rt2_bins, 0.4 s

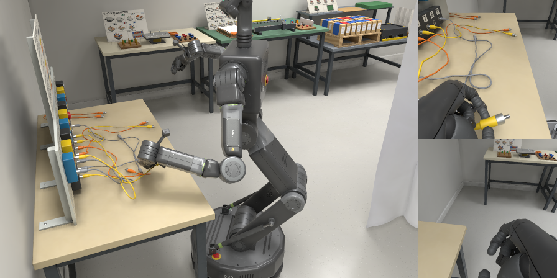R 443 -327 237, 51 23 -83, 42 -91 1, 12, tips 18 28 107, 18 66 108, 6 44 74, -10 40 66, -21 39 59. L 281 313 62, -30 -47 -83, -86 52 2, 1, tips 17 -34 106, 19 -57 108, 7 -44 63, -10 -42 56, -22 -42 51. Base. Camera -227 1499 880, 22 -85 -48, -97 -24 -2

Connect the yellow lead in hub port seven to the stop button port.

0 128 128 128 128 128 128 224 128 128 128 128 128 128 128 128 128 128 128 128 128 128 128 155 100 164 141 143 204 255 128 128 128 128 128 128 128 128 128 127 127 128 128 128 128 128 128 128
